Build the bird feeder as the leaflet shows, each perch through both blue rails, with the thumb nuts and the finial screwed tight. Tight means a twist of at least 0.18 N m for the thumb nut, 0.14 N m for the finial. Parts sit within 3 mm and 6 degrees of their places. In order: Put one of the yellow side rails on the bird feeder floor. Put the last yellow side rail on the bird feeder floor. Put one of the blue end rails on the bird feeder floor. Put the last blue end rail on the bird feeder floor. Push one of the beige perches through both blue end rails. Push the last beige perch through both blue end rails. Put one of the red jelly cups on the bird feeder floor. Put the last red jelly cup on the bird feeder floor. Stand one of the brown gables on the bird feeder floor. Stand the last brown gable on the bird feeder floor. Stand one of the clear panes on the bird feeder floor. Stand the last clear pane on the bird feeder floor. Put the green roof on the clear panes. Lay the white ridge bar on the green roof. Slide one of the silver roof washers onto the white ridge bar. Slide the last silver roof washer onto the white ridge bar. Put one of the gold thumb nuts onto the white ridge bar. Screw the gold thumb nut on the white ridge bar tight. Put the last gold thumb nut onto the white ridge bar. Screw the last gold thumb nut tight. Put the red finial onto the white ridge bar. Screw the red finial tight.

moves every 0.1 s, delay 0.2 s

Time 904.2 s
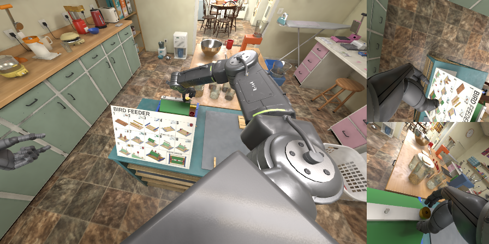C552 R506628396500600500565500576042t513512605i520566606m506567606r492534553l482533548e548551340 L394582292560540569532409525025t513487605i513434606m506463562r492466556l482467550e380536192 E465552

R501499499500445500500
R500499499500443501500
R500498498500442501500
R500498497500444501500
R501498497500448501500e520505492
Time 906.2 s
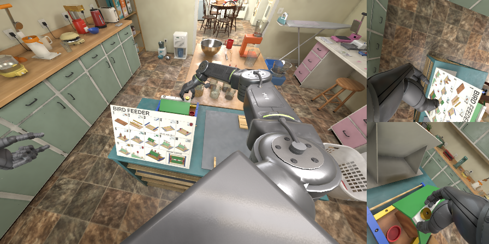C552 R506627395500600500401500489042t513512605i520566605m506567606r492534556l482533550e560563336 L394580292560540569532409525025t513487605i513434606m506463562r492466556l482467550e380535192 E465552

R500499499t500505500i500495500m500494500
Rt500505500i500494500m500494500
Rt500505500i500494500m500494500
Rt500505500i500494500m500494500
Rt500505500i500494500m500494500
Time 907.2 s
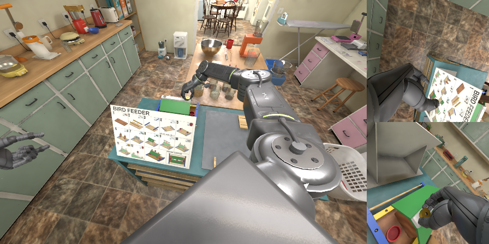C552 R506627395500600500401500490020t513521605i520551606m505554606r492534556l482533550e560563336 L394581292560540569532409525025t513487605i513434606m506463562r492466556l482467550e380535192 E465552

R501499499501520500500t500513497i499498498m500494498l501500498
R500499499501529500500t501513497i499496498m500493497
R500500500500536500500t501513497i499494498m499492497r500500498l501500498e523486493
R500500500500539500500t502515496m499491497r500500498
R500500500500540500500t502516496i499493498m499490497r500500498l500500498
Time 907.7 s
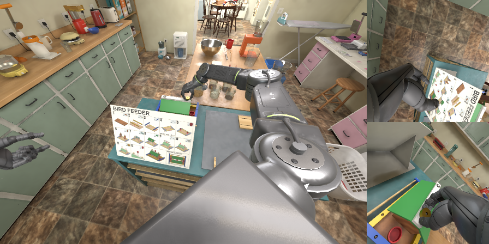C552 R506627396501600500401501516017t513523604i520551605m506554606r492534553l483533548e566562335 L394581292560540569532409525025t513487605i513434606m506463562r492466556l482467550e380535192 E465552

R500500499500540500500t502517495m500490496r499500498l500500498
R500500499500540501500r499500498
R500500499500540501500t501517495r500500498l500500498
R500500499501540501500r500501498
R500500499501540500500
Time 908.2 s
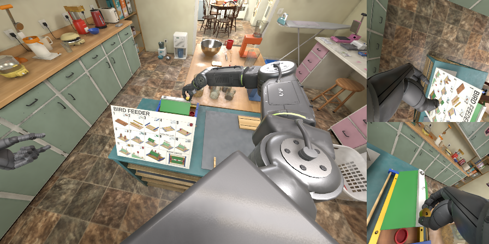C552 R506628396501600499428501570017t513523605i520551605m506553606r491534550l482533545e572555333 L394581292560540569532409525025t513487605i513434606m506463562r492466556l482467550e380536192 E465552

R500500500501541500500
R501501500501541500500r500501499l500501499
R501501500501541500500e479502508
R501501499500541500500
R501501499500541499500
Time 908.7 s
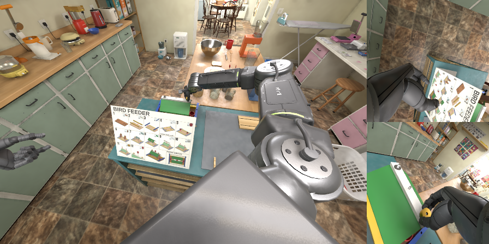C552 R506628396500600500481500598016t512523604i520550605m506554606r492535548l482534544e570554334 L394581292560540569532409525025t513487605i513434606m506463562r492466556l482467550e380536192 E465552

R501501499500541499500
R501501499499540499500e466504509
R501501498499540499500t504516496m499489496r500501499l500501499e461497509
R501501498499537499500e460493508
R500500498500531499500e463492506
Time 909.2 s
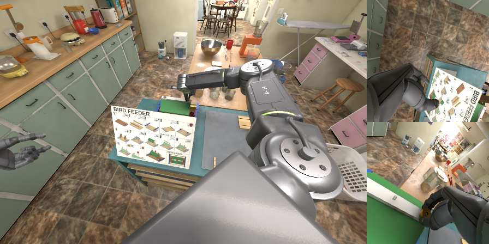C552 R506628397499600500541500591016t512523604i520550605m506554606r492535548l482534543e559556338 L394582292560540569532409525025t513487605i513434606m506463562r492466556l482467550e380535192 E465552

R500501498500521499500
R501501498
R502501498499505500500t500516495m499490495
hold
hold
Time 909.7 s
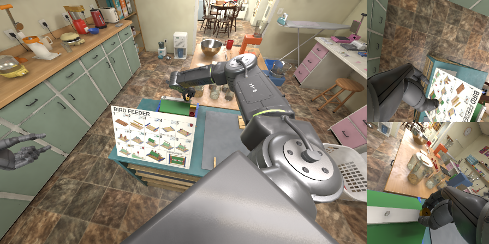C552 R506628397500600501570499571016t515523605i520551605m505553606r492536547l482535542e548553340 L394582292560540569532409525025t513487605i513434606m506463562r492466556l482467550e380536192 E465552

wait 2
Rt500508498i499496499m500495498
Rt501500500i500499500m500499500
Rt500499500i500501500m500501500
Rt500499500i500502500m500502500
Rt500498500i500502500m500502500
Rt500497500i500503500m500503500
Rt499492500i500511500m500508500r500499503l500499503
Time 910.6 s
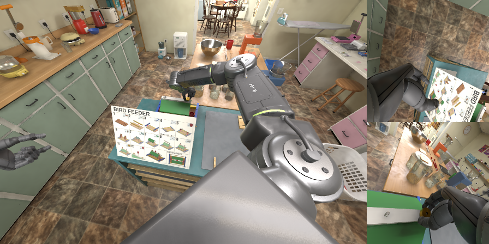C552 R506628397500600500571500570020t514522605i521553606m505555606r492536547l482535542e547553340 L394582292560540569532409525025t513487605i513434606m506463562r492466556l482467550e380536192 E465552

Rt499491500i500513500m500510500
Rr500498506l501498505
Rt499497500r500500503l500500503
Rr500500503
Ri499500500r500500502l500500501
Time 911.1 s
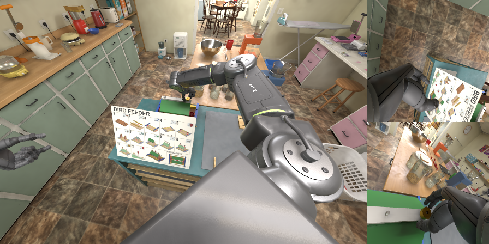C552 R506629396500600500571500570040t513513605i521566606m505565606r492535550l482534546e547553340 L394582292560540569532409525025t513487605i513434606m506463562r492466556l482467550e380536192 E465552

Rr500499503l501499503
hold
R500499499500494500500
R500499499500485500500
R501499499500472500500e520493498
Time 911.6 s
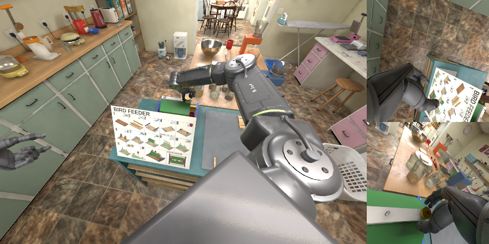C552 R506629396500600500571500571042t513512605i520567606m505566606r492534555l482533550e547553340 L394582292560540569532409525025t513487605i513434606m506463562r492466556l482467550e380536192 E465552

R502499499500459500500
R501499499500449500500
R501499498500444501500e539495491
R500499498500443501500
R501499497500443501500e533501489
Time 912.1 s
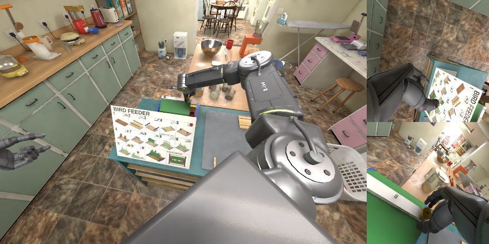C552 R506628396501600499524500597042t513512605i520567606m505567606r492534555l482533550e557551338 L394581292560540569532409525025t513487605i513434606m506463562r492466556l482467550e380536192 E465552

R501499498500445501500
R502499498500450501500
R501498499500455501500
R501498500501457501500e505512497
R501497500501457502500
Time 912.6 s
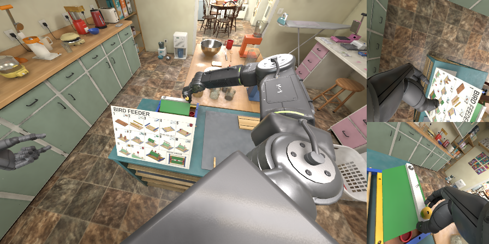C552 R506629395502600499445502583042t513512605i520567606m505567606r492534555l482533550e570551334 L394582292560540569532409525025t513487605i513434606m506463562r492466556l482467550e380536192 E465552

R501498499500455502500e497530499
R501497499499451502500
R501499498499449502500
R500499497500455502500
R499499497500466502500
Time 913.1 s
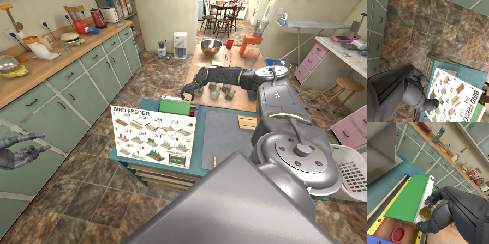C552 R506628396502600499404502529042t513512605i520567606m505567606r492534555l482533550e570559334 L394581292560540569532409525025t513487605i513434606m506463562r492466556l482467550e380536192 E465552

R499498498500480501500
hold
R501499498
hold
Rt500501500i500499500m501498500
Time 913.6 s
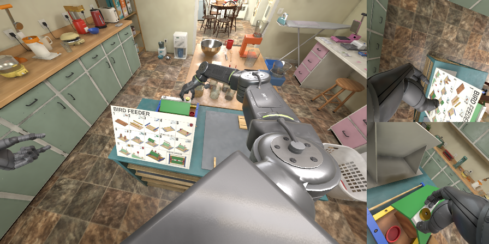C552 R506628395499600499401499489042t513512605i520567606m505567606r492534555l482533550e560564336 L394582292560540569532409525025t513487605i513434606m506463562r492466556l482467550e380536192 E465552

Rt500505500i500495500m501494500
hold
Rt500505500i500494500m500494500
Rt500505500i500494500m500494500
Rt500505500i500493500m500494500
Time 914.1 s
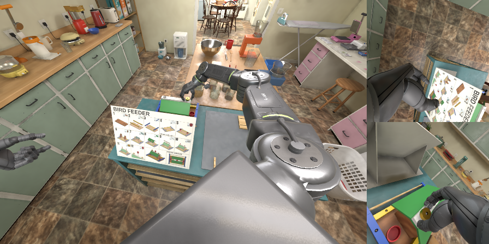C552 R506628395500600499401500490033t513516605i520563606m506561606r492534555l482533550e560564336 L394582292560540569532409525025t513487605i513434606m506463562r492466556l482467550e380536192 E465552

Rt500505500i500493500m500494500
Rt500506500i500493500m500494500
Rt500503499i500493499m500498499
R500499499501505500500t500500499i500493499
R500499499501512500500t500506498i500497499m499496498
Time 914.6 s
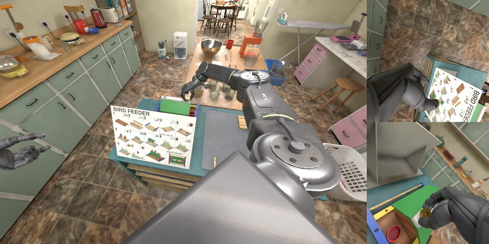C552 R506628395500600499401500490020t513521605i520553606m506554606r492534555l482533550e560564336 L394582292560540569532409525025t513487605i513434606m506463562r492466556l482467550e380536192 E465552

R500499499500522499500t500513497i499496498m499494498r500500498l500500498
R501499500500531500500t501516496m499493498e523488494
R501499500500537500500i499495499m500493498r500500497
R501499499500539500500t502515496i499494498m500492497l500500498
R500500499500540500500t502516496i499492498m500491497r500500498
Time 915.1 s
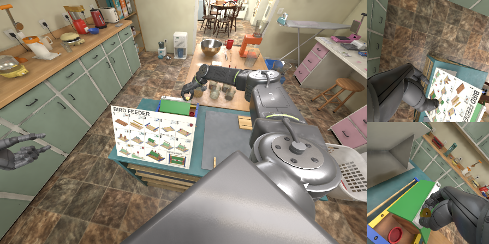C552 R506628396501600500402501518017t512523604i520551605m505554606r492534554l482533549e566562335 L394582292560540569532409525025t513487605i513434606m506463562r492466556l482467550e380536192 E465552

R500500499500540500500m500490496r500500498l501500498
R499499499501540501500r500500498l501500498
R500499499501540501500t503517495r500500498e499487502
R500500500501540501500m499491497r500500498l500500498
R500500500500540500500
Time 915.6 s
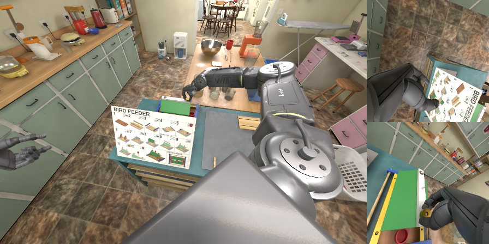C552 R506629396501600500430501571017t512523605i520550605m506554605r492534551l483533546e572555333 L394582292560540569532409525025t513487605i513434606m506463562r492466556l482467550e380536192 E465552

R500500500500541500500
R500500500501541500500r499501498l500501499
R501500500501541500500e478501508
R501500500500541499500
R501500500500541499500
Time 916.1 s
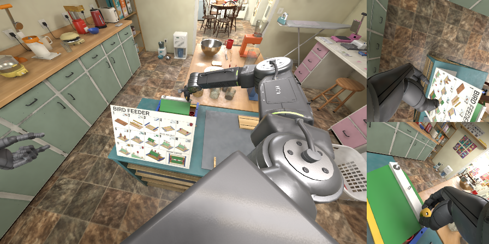C552 R506627396500600500483500599016t512523604i520550605m505554606r492534548l482534544e569553334 L394581292560540569532409525025t513487605i513434606m506463562r492466556l482467550e380535192 E465552

R501501500500541499500t504517495i498493497r500501499l500501499
R501501499500540499500
R501501498499540499500e462501508
R501500497499536499500e463496507
R501500498500529499500e467492505
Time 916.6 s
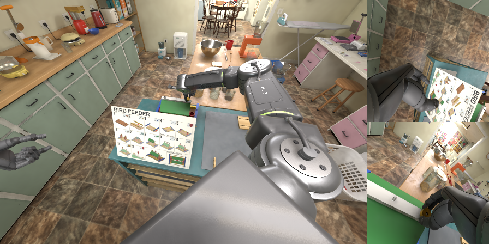C552 R506629397500600500543500590016t514523605i520551605m505553606r492535547l482535543e558556338 L394582292560540569532409525025t513487605i513434606m506463562r492466556l482467550e380536192 E465552

R502500498500519499500
Rt501516495r500501500
R502500498499504500500
R501500498
hold
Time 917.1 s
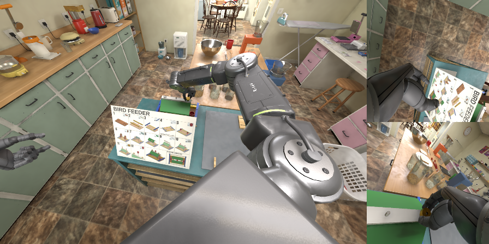C552 R507628397500600500570500571016t514523604i520551605m505553606r492536547l482535543e548553340 L394581292560540569532409525025t513487605i513434606m506463562r492466556l482467550e380536192 E465552

hold
Rt501515496i499493498m500492497
Rt500507499i500497499m500496499
Rt500499500i500501500m500501500
Rt500499500
Rt500498500i499502500m500502500
Rt500498500i500502500m500502500
Rt500496500i500504500m500504500
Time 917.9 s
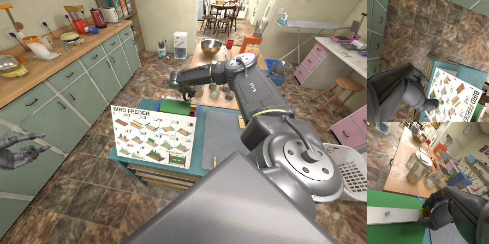C552 R506628396500600500571500571020t514521605i520553605m505555606r492536547l482535543e547553340 L394581292560540569532409525025t513487605i513434606m506463562r492466556l482467550e380536192 E465552

Rt499491500i500512500m500509500r500499504l500499503
Ri500513500m500510500r500499503
Ri500509500m500507499r500498506l501498505
Rr500500503l500500503
Rr500500503
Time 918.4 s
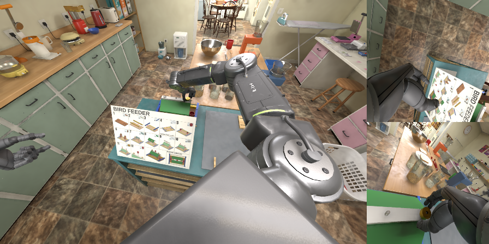C552 R506628396500600500571500571039t513513605i520565606m505565606r492535550l482534545e547553340 L394581292560540569532409525025t513487605i513434606m506463562r492466556l482467550e380536192 E465552

Rr500500502l500500501
R500499499500493500500r500499503l501499502e501495500
R500499499500483500500
R500499499500469500500l500500501
R501499498500456500500l500500501e533493495
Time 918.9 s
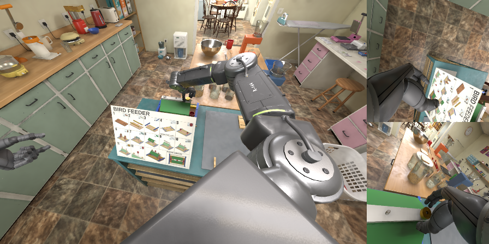C552 R506628396500600500567500574042t513512605i520567606m505566605r492534555l482533549e547552340 L394581292560540569532409525025t513487605i513434606m506463562r492466556l482467550e380536192 E465552

R501499498500447501500
R501499498500444501500
R501500498500443501500
R501499498500443501500e533505489
R501499498500446501500
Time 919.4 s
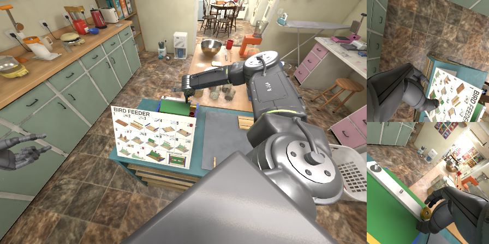C552 R506629396501600499504501600042t513512605i520567606m505566605r492534556l482533550e561550337 L394582292560540569532409525025t513487605i513434606m506463562r492466556l482467550e380536192 E465552

R501498499500450501500
R501497499501454501500
R501497500501456501500e504514498 Le500499502
R501498500501456502500
R501498500500453502500
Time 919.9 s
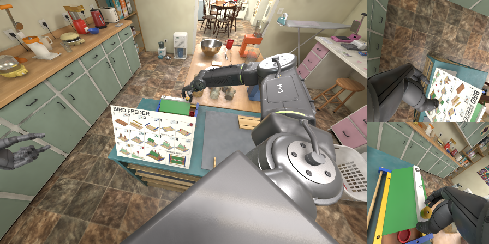C552 R506628395502600499432502573042t513512605i520567606m505566605r492534556l482533550e571550334 L394581292560540569532409525025t513487605i513434606m506463562r492466556l482467550e380536192 E465552

R501498499500449502500
R500498498500450502500
R500498498500458502500
R500499498500471501500
R500499498500484500500
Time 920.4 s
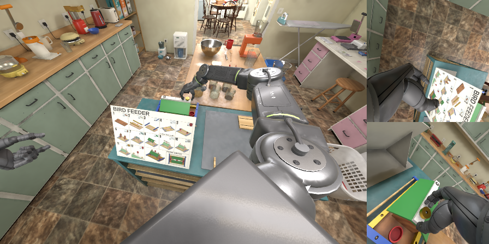C552 R506628396501600500400501509042t513512605i520567606m505566605r492534556l482533550e566560335 L394581292560540569532409525025t513487605i513434606m506463562r492466556l482467550e380535192 E465552

hold
hold
R501499498500500500500
hold
Rt500505500i500495500m500495500
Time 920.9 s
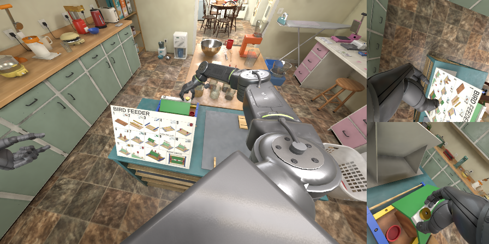C552 R506628396500600500401500489042t513512605i520567606m505566605r492534556l482533550e559563336 L394581292560540569532409525025t513487605i513434606m506463562r492466556l482467550e380535192 E465552

hold
Rt500505500i500494500m500495500
Rt500505500i500494500m500495500
Rt500505500i500494500m500495500
Rt500505500i500494500m500495500
Rt500505500i500494500m500495500
